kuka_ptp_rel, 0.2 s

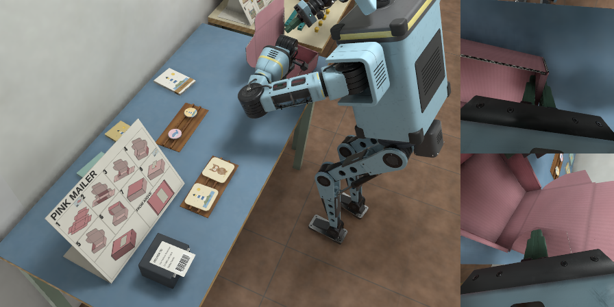R joints 113 56 -97 127 -118 31 -66, 482 -86 969, 42 70 -58, 29 50 82, 0. L joints 89 35 -79 123 -112 98 -95, 380 117 840, 1 1 -100, 0 100 1, 9. Torso joints 413. Base. Camera -253 1346 2041, 38 -52 -77, -81 -59 0

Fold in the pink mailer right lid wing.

R: PTP_REL {A1 -1.19, A2 -0.82, A3 1.15, A4 0.17, A5 -3.49, A6 1.44, A7 3.83}
L: GRIP(5.6)
